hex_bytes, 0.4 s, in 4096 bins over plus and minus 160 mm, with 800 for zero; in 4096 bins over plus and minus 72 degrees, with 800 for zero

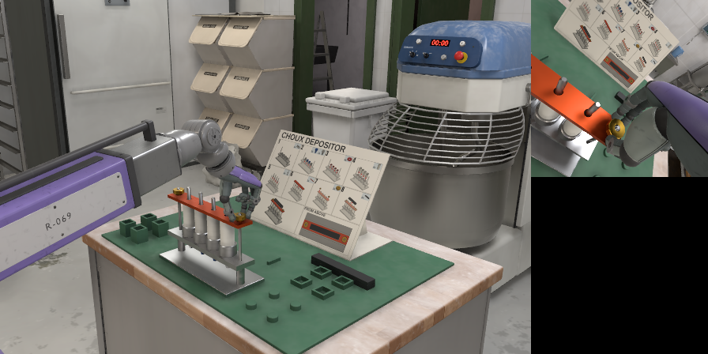R -61 454 1174, -1 100 -1, 74 1 68, 22, tips 15 30 121, 23 67 122, 6 67 122, -8 28 69, -16 30 60. Base. Camera 1550, 0 30 95, 100 0 0

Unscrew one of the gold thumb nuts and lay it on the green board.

7FE8027FE8098002C6EBC80080080080080080080C7F77F68028017E67F18177D8800800800
